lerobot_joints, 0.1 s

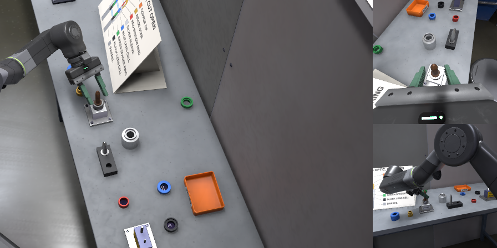R joints -54 57 50 -40 94 -62, 575 385 101, 35 -61 -71, -86 -51 1, 48. Torso joints 334. Camera 510 -647 1582, 19 51 -84, 98 -18 12
{"j1.pos": -54.2, "j2.pos": 56.8, "j3.pos": 49.8, "j4.pos": -40.1, "j5.pos": 94.2, "j6.pos": -61.6, "grip.pos": 44, "t1.pos": 333.7}

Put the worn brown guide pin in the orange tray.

{"j1.pos": -54.3, "j2.pos": 56.7, "j3.pos": 50.0, "j4.pos": -40.2, "j5.pos": 94.1, "j6.pos": -61.4, "grip.pos": 8, "t1.pos": 333.7}
